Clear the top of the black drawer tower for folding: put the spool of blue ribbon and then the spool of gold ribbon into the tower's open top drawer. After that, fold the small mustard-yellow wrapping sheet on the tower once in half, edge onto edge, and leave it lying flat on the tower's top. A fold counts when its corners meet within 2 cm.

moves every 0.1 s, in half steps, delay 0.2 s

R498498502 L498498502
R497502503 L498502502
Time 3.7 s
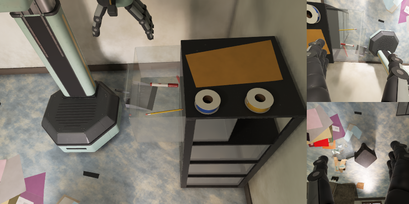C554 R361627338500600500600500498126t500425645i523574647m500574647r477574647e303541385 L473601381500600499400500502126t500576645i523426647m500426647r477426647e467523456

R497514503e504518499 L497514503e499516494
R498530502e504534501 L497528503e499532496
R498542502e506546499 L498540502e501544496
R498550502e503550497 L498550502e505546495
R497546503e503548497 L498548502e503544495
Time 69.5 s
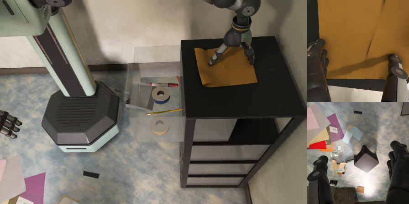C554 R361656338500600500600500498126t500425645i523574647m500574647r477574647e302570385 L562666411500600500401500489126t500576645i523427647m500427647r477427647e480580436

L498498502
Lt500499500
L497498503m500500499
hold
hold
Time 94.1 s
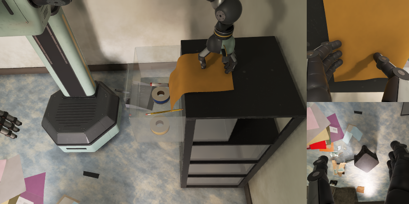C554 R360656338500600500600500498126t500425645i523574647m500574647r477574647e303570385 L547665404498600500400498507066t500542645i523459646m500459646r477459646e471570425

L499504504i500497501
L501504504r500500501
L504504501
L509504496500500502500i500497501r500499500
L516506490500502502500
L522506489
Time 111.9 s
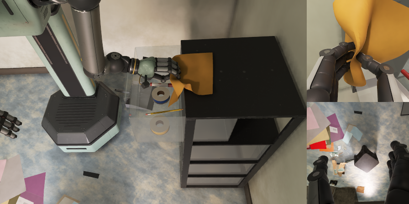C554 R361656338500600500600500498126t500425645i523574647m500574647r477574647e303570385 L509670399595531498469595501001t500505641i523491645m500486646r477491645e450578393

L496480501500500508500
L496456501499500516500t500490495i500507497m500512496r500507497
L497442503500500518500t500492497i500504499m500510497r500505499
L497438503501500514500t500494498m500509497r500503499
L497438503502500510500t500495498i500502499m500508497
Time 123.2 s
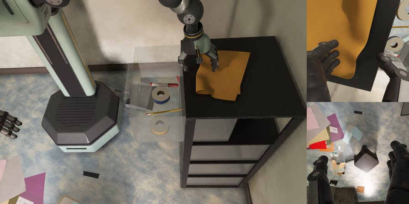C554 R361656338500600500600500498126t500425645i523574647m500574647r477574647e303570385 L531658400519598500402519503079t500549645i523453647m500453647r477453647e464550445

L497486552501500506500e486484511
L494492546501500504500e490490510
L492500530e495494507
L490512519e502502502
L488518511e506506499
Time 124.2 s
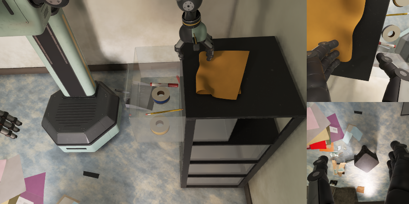C554 R361656338500600500600500498126t500425645i523574647m500574647r477574647e303570385 L528659412514599501401514502079t500549645i523453647m500453647r477453647e460546449

L478510503
L484506503
hold
hold
hold
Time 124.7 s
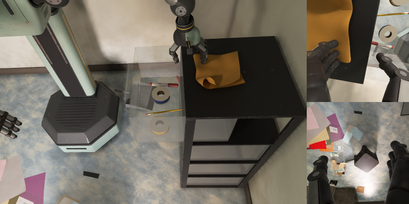C554 R361656338500600500600500498126t500425645i523574647m500574647r477574647e303570385 L523662412514599501401514502079t500549645i523453647m500453647r477453647e459545450

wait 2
L498488502500496500500t500503500i500497500m500497500r500496500
L498476502500492500500t500507500i500493500m500493500r500493500
L498458500500484500500t500510500i500490500m500490500r500490500
L498446500500476500500t500512500i500488500m500489500r500489500
L500448498498472500500t500511500i500488500m500488500r500488500
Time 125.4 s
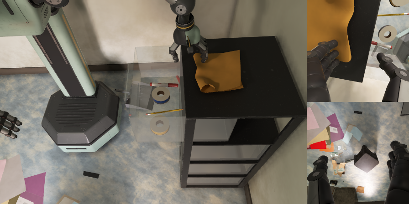C554 R361656338500600500600500498126t500425645i523574647m500574647r477574647e303570385 L523660413514599501401514499084t500551645i523450647m500450647r477450647e459545450

L503456495498468500500t500511500i500488500m500488500r500488500
L506472490498466502500t500511500i500490500m500490500r500490500
L510488488498466502500
L509496486497464503500
L509498486496462501500
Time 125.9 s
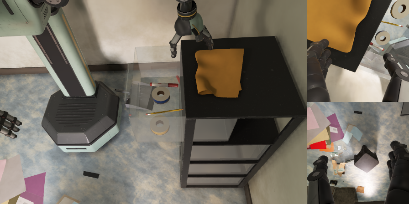C554 R360656338500600500600500498126t500425645i523574647m500574647r477574647e303570385 L524648411512599503405513472117t500567645i523432647m500432647r477432647e456542451

L509496486496462501500
L510496488497464503500
L509498486497464503500
L511498485498462502500
L511496485498464500500
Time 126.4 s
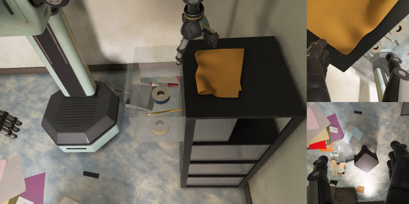C554 R361656338500600500600500498126t500425645i523574647m500574647r477574647e303570385 L527648407509600504420509441125t500572645i523429647m500430647r477430647e460546448

L509498486496464501500
L507496486497464503500
L510498488497462503500
L511498485496462501500
L509498486496464501500
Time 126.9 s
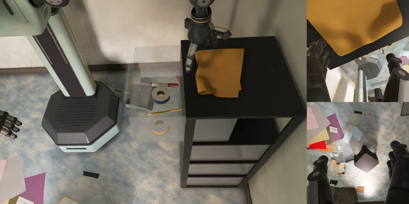C554 R361656338500600500600500498126t500425645i523574647m500574647r477574647e303570385 L530648402505600504445506417125t500572645i523429647m500430647r477430647e464551445

L509496486496464501500
L510496488497464503500
L510496488497466503500
L508498488496468501500
L504498491498476500500
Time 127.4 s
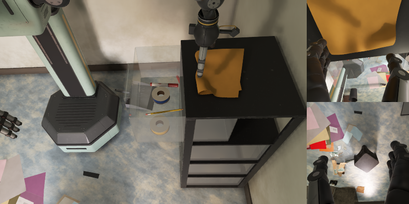C554 R361656338500600500600500498126t500425645i523574647m500574647r477574647e302570385 L533648398502600501478502403125t500572645i523429647m500430647r477430647e468556443

L503496495498484500500
L500498500500492500500
L497498503500498500500
hold
hold
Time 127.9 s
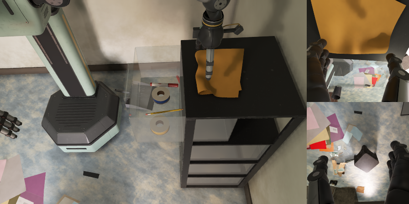C554 R361656338500600500600500498126t500425645i523574647m500574647r477574647e302570385 L535648395500600500498500400125t500572645i523429647m500430647r477430647e470559441

L498504502
L497510505
L497520507
L497528507
L497530505
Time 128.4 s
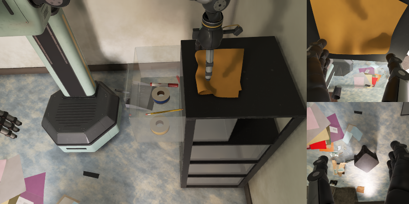C554 R361656338500600500600500498126t500425645i523574647m500574647r477574647e302570385 L535649396500600500497500400125t500572645i523429647m500430647r477430647e471559441

L495528505
L495524503
L497522503
L497520503
L497518503
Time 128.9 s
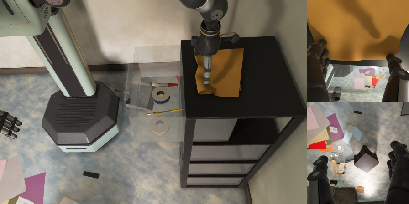C554 R361656338500600500600500498126t500425645i523574647m500574647r477574647e302570385 L535657396500600500497500400125t500572645i523429647m500430647r477430647e473562443

L498512502
L498506502
hold
hold
L497498503
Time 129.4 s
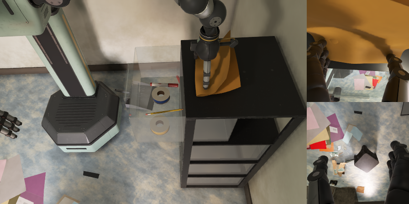C554 R361656338500600500600500498126t500425645i523574647m500574647r477574647e302570385 L535662396500600500497500400125t500572645i523429647m500430647r477429647e474565443

hold
hold
hold
hold
hold
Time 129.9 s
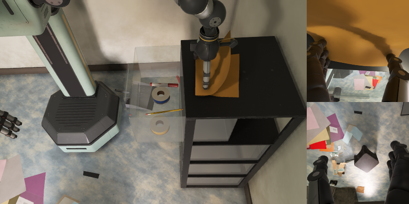C554 R361656338500600500600500498126t500425645i523574647m500574647r477574647e302570385 L535662396500600500497500400125t500572645i523429647m500430647r477429647e475565443

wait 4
L498496502
L498494502
L498490502
L497488503
L497488503
L498488502
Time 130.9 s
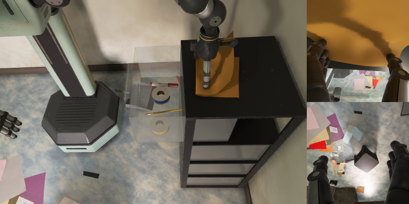C554 R361656338500600500600500498126t500425645i523574647m500574647r477574647e302570385 L535661396500600500497500400125t500572645i523429647m500430647r477429647e474564443

L498490502
L498492502
hold
hold
hold
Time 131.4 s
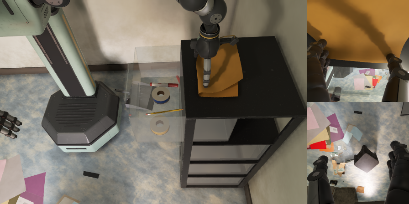C554 R361656338500600500600500498126t500425645i523574647m500574647r477574647e302570385 L535659396500600500497500400125t500572645i523429647m500430647r477429647e474563443

hold
hold
hold
hold
hold
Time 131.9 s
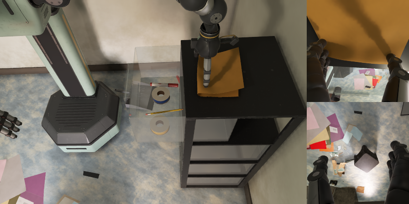C554 R361656338500600500600500498126t500425645i523574647m500574647r477574647e302570385 L535659396500600500497500400125t500572645i523429647m500430647r477429647e474563443

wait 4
L497494505
L497492507
L498486511
L499482513
L497476513
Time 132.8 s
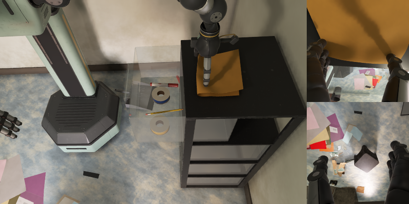C554 R361656338500600500600500498126t500425645i523574647m500574647r477574647e302570385 L535658397500600500497500400125t500572645i523429647m500430647r477429647e473563443

L496472511
L498468509
L499468506
L499476506
L499484504
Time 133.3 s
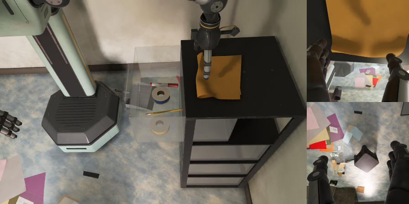C554 R361656338500600500600500498126t500425645i523574647m500574647r477574647e302570385 L535652399500600500497500400125t500572645i523429647m500430647r477429647e471559445

hold
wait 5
L497498503
hold
hold
L498496502500496500500t500499500
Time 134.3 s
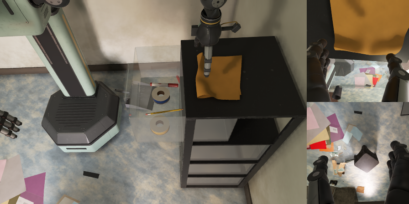C554 R361656338500600500600500498126t500425645i523574647m500574647r477574647e303570385 L535649400500600500497500400125t500572645i523429647m500430647r477429647e470558445

L501496504500488500500t500495500i500504500m500504500r500504500
L506498507500478502500t500492500i500508500m500508500r500508500
L510498508502472502500t500490499i500510499m500510499r500510499e512522489
L512498510502468500500t500491499i500510499m500510499r500510499
L512500510502464500500t500493499i500510499m500510499r500510499
L512500510502462500500t500494500i500510500m500510500r500510500
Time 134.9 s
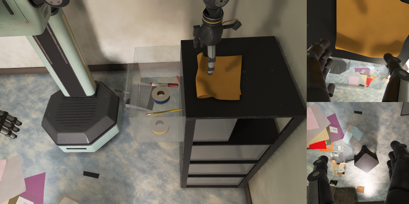C554 R361656338500600500600500498126t500425645i523574647m500574647r477574647e302570385 L536649401499600501512501401110t500565645i523437647m500437647r477437647e472560444

L512498510500464500500t500494500i500511500m500511500r500511500
L510498510500464502500t500493500i500512500m500512500r500512500
L510498510502464502500t500492500i500512500m500512500r500512500
L512498510502464502500t500491500i500505500m500505500r500505500
L512498510502464500500t500491500i500505500m500505500r500505500
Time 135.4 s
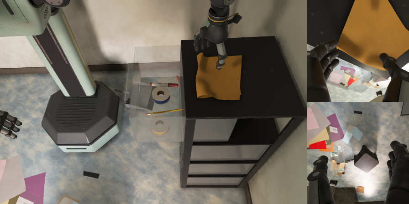C554 R361656338500600500600500498126t500425645i523574647m500574647r477574647e302570385 L540649403498600501545502411085t500556645i523453646m500453646r477453646e474564442

L512500510500462500500t500491500i500504500m500503500r500504500
L512498510500462500500t500495500i500501500m500501500r500501500
L510498510502464502500t500499500i500503500m500503500r500503500
L510498510502464502500t500500499i500501500m500501500r500501500
L510500510502464500500t500497500
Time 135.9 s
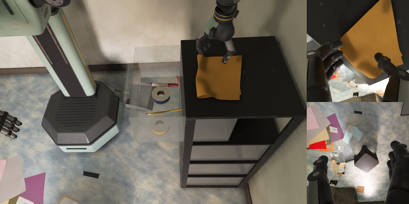C554 R361656338500600500600500498126t500425645i523574647m500574647r477574647e302570385 L544650405496600501573503432067t500545645i523461646m500461646r477461646e476569439

L513500512502464500500t500495500
L513498512500464502500t500498500i500501500m500501500r500501500
L512498510500464500500t500495500i500503500m500503500r500503500
L510498510502464500500t500498500i500501500m500501500r500501500
L510498510502464500500t500497500i500501500m500501500r500501500
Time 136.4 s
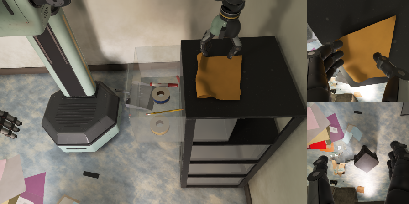C554 R361656338500600500600500498126t500425645i523574647m500574647r477574647e302570385 L548650407494600501592506460063t500542645i523462646m500462646r477462646e478575434

L510502510500466500500t500499500i500499500m500499500r500499500
L508506510500470502500
L504514509500478502500
L501520506500488500500e507526494
L498526502
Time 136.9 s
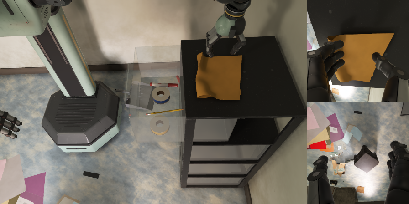C554 R361656338500600500600500498126t500425645i523574647m500574647r477574647e302570385 L551651409493600500599507492059t500540645i523463646m500463646r477463646e479581431

L497530503
L497530503
L497528503
L495520503
L495512503
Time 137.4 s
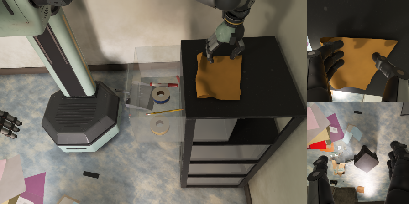C554 R361656338500600500600500498126t500425645i523574647m500574647r477574647e302570385 L552659409492600500600508497060t500540645i523463646m500463646r477463646e481585432

hold
hold
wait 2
L497498503
L497500503
L497504503
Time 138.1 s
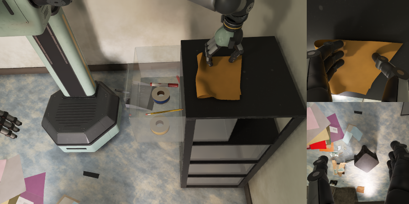C554 R361656338500600500600500498126t500425645i523574647m500574647r477574647e302570385 L552662409493600500600507497060t500540645i523463646m500463646r477463646e482586433

L497504503
L497504503
L497504503
L497504505
L497504503
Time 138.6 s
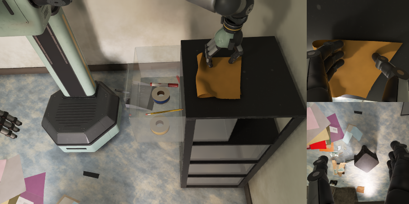C554 R361656338500600500600500498126t500425645i523574647m500574647r477574647e302570385 L552664409493600500600507497060t500540645i523463646m500463646r477463646e482587433

L495504503
L495504503
L497498503
hold
hold
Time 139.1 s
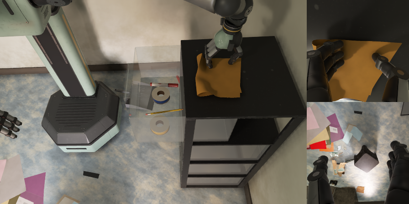C554 R361656338500600500600500498126t500425645i523574647m500574647r477574647e302570385 L552665409493600500600507497060t500540645i523463646m500463646r477463646e482587434

hold
hold
hold
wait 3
L497500503500500502500
hold
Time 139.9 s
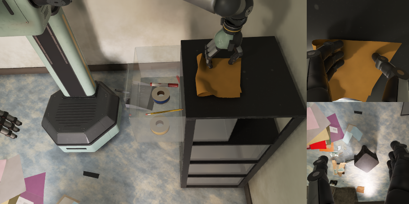C554 R361656338500600500600500498126t500425645i523574647m500574647r477574647e302570385 L552665409493600500600507497059t500540645i523463646m500463646r477463646e482587433

L495500503t500502500i500498500m500498500r500498500
L491500504t500505500i500496500m500495500r500495500
L486500503t500503500i500498500m500498500r500498500
L486500503500500500500t500506500i500496500m500496500r500496500
L486500503t500504500i500498500m500499500r500499500
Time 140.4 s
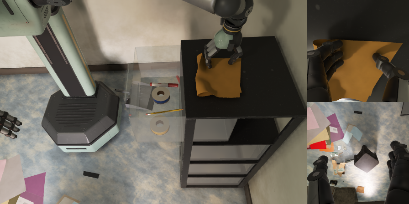C554 R361656338500600500600500498126t500425645i523574647m500574647r477574647e302570385 L552665409492600500600508497064t500542645i523460646m500460646r477460646e482587433

L486500503t500507500i500495500m500495500r500495500e501490514
L484500503500500500500t500504500i500498500m500498500r500498500
L484500503t500506500i500495500m500495500r500495500
L486500503500500498500t500503500i500497500m500498500r500497500
L488498503t500506500i500494500m500494500r500494500e499488515
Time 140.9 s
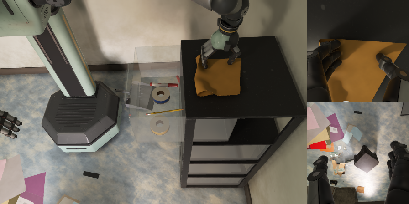C554 R361656338500600500600500498126t500425645i523574647m500574647r477574647e302570385 L549665409493600500600507497075t500549645i523457646m500456646r477457646e482584437

L488498503t500508500i500492500m500492500r500492500e498490511
L491498504500500500500t500512499i500490500m500490500r500490500e499494504
L495500503500500498500t500512499i500491500m500492500r500491500e499494504
L497500503499500496500t500510499i500492500r500493500
L495502503499500496500t500507499i500493500r500495500
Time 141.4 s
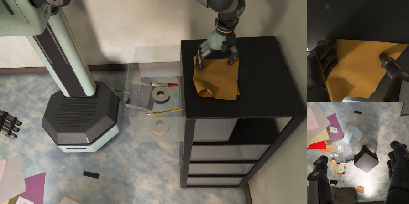C554 R361656338500600500600500498126t500425645i523574647m500574647r477574647e302570385 L547665409494600500600506497094t500558645i523448647m500447647r477447647e482581442

L495502503499500494500t500502500
L497502503501500494500t500498501r500499500
L497502503501500496500t500495501i500498499r500501500
Lt500495501i500499499
L497502503500500498500i500498499r500501500
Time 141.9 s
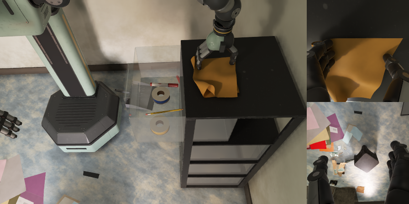C554 R361656338500600500600500498126t500425645i523574647m500574647r477574647e302570385 L547666409499600500600501497102t500563644i523442647m500444647r477441646e483580446

Lt500495501i500499500m500501500r500502500
Lm500501500
L497502503t500498500i500501500m500499500
Lt500499500
Lt500500499
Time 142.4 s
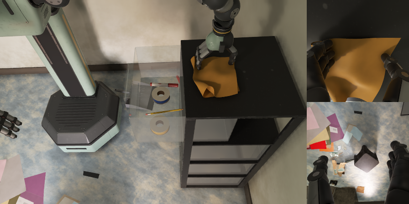C554 R361656338500600500600500498126t500425645i523574647m500574647r477574647e303570385 L547666409500600500600500497099t500560645i523441646m500443647r477440646e483580447

L497502503t500499500m500498500
Lt500499500
Lt500500501r500503501
Lm500498500
Lt500499501m500497500
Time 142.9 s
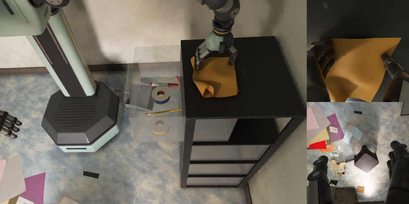C554 R361656338500600500600500498126t500425645i523574647m500574647r477574647e303570385 L547666409499600500600501497099t500560644i523442646m500443647r477440646e483580447

Lr500504501
L497502503
Lt500499500r500505501
Lm500497500
L498496502r500505501
L500484502m500496500
L500472502m500498500r500504501
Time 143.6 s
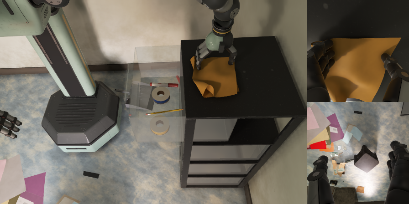C554 R361656338500600500600500498126t500425645i523574647m500574647r477574647e303570385 L547666409500600500600500497100t500560645i523442646m500443647r477441646e483580448

L500464502m500501500r500501500
L500464502r500498500
L500464502r500497499
L498468502
L498468500e488482482
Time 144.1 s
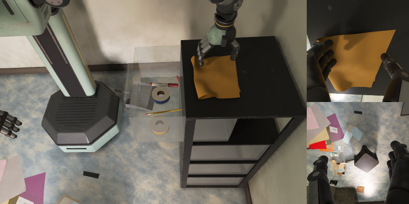C554 R361656338500600500600500498126t500425645i523574647m500574647r477574647e302570385 L548658409500600500600500497101t500559645i523442646m500441647r477444647e481576445

L497468497
L495466487
L497472484
L498484490
hold
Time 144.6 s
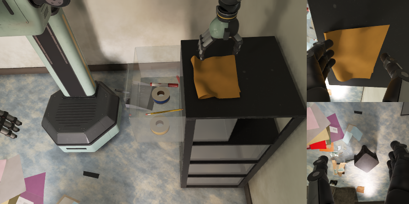C554 R361656338500600500600500498126t500425645i523574647m500574647r477574647e302570385 L548650406500600500600500497100t500559645i523442646m500441647r477442646e478572441

hold
hold
hold
L496498493499498496500
L495498478499496494500
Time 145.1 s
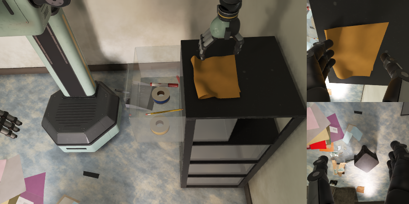C554 R361656338500600500600500498126t500425645i523574647m500574647r477574647e302570385 L548649406500600500600500497100t500559645i523442646m500441647r477442646e477571439

L495498460499494488500
L496500444501492484500
L494500434500490482500
L493502430500490482500
L495506438499492486500
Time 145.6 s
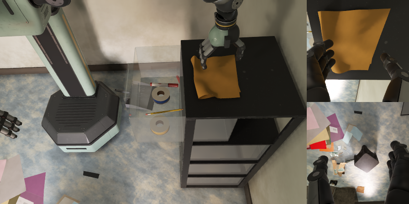C554 R361656338500600500600500498126t500425645i523574647m500574647r477574647e302570385 L548649395509600501600491503100t500559645i523442646m500441647r477442646e477571437

L497512447500496490500
L497518466499498494500
L498522480
L496522493
L496522499
